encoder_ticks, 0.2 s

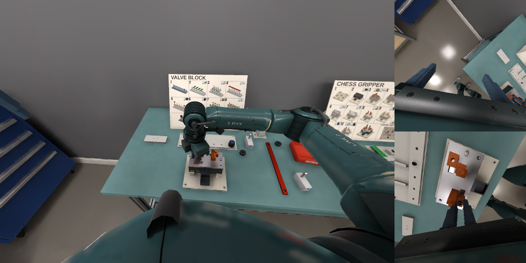R joints 71 26 -82 107 -106 94 -29, 397 -59 960, 0 0 -100, -95 -30 0, 15. L joints -3 118 17 111 -69 81 -133, 403 400 1210, 24 8 -97, 34 -94 0, 110. Torso joints 466. Base. Head -10 45. Camera 109 -14 1396, 70 -12 -71, -17 -98 0
2861,2348,1110,3268,842,3121,1723,15,2019,3396,2236,3308,1259,2969,530,110,466,0,0,2048,1933,2560

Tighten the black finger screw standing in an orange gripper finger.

2886,2356,1081,3275,857,3098,1391,15,2019,3396,2236,3308,1259,2970,530,110,466,0,0,2048,1934,2560
